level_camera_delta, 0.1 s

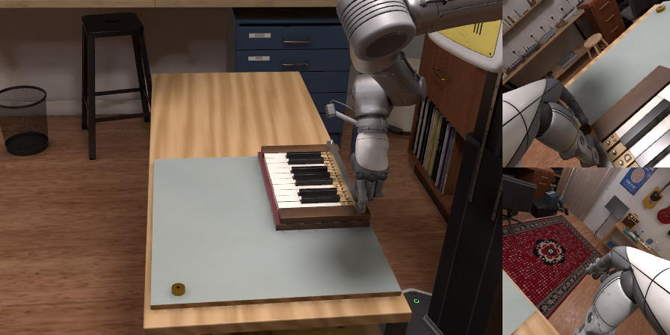R -98 217 1445, 0 100 0, -93 0 -37, 104, tips 9 -10 133, 25 112 135, 7 113 135, -11 113 131. L 251 747 1135, 0 100 0, 3 0 100, 8, tips 17 -34 122, 18 -68 124, 7 -49 68, -11 -47 60. Camera 810, 2 51 86, 100 -3 0

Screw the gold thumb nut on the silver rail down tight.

R500500500500500500500 L502499499500497500498t500501500i500499500m500501500r500500500
